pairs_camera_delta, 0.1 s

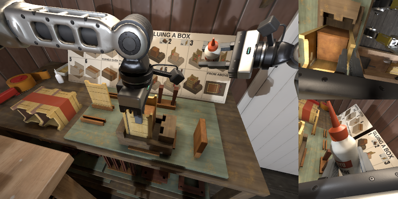R 171 -131 392, -78 -17 60, 25 -97 5, 39. L -27 49 357, 0 75 67, -24 65 -72, 7. Base. Head 14 42. Camera 429, 0 -74 -67

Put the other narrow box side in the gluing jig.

R: position x=+0 y=+0 z=+0 grip=-2 | L: position x=-1 y=-1 z=+1 rotation rx=+0.1 ry=+0.0 rz=+0.0 grip=-7 | base forward=+0 left=+0 turn_left=+0.0
